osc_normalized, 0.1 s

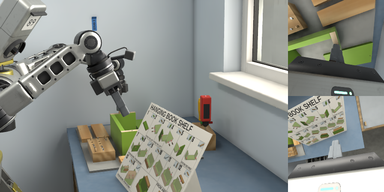R 415 -481 333, 42 0 -91, 0 -100 0, 0. L 516 291 145, 2 0 -100, 48 88 1, 0. Base. Camera 246 -1538 613, 20 95 -22, 98 -21 -3

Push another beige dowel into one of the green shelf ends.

[0.000, 0.000, 0.000, 0.000, 0.000, 0.000, 1.00, -0.005, 0.004, -0.033, 0.000, 0.000, 0.000, 1.00, 0.000, 0.000, 0.000]
